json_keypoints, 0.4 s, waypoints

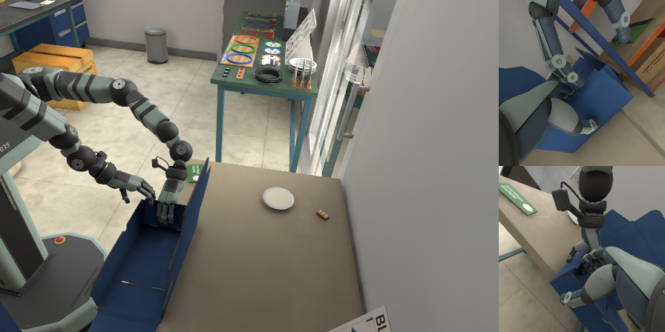R 527 -26 906, 21 4 -98, 96 18 22, 65, tips 12 1 104, 17 79 105, 3 78 105, -11 79 102. L 607 -27 859, 2 -20 -98, -6 98 -20, 35, tips 12 -14 105, 17 -62 105, 4 -63 106, -11 -60 103. Base. Camera 928 -666 1628, -10 78 -62, 98 20 9
{"right": {"points": [501.2, -31.2, 1023.4, 486.1, -34.1, 897.0, 567.6, -18.5, 915.5], "thumb": [12.3, 0.7, 104.2], "index": [17.4, 78.8, 104.9], "middle": [3.1, 77.7, 105.4], "ring": [-10.8, 78.8, 102.4]}, "left": {"points": [604.9, -3.3, 976.7, 605.4, 0.1, 853.6, 608.6, -54.2, 864.6], "thumb": [12.5, -14.1, 104.7], "index": [17.4, -61.6, 105.2], "middle": [3.6, -62.7, 105.5], "ring": [-11.1, -60.3, 102.9]}, "base": [0.0, 0.0, 0.000]}

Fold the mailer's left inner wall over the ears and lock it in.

{"right": {"points": [502.3, -31.0, 1013.6, 486.0, -34.5, 887.4, 567.6, -18.1, 905.1], "thumb": [12.4, 0.3, 104.2], "index": [18.0, 77.3, 105.7], "middle": [3.1, 77.9, 105.4], "ring": [-10.8, 79.0, 102.4]}, "left": {"points": [607.5, -4.9, 982.7, 607.6, 0.9, 859.1, 611.1, -58.1, 871.1], "thumb": [12.2, -12.0, 104.7], "index": [17.4, -66.3, 105.2], "middle": [3.6, -66.8, 105.5], "ring": [-10.1, -64.8, 101.9]}, "base": [-0.2, -0.1, 0.000]}
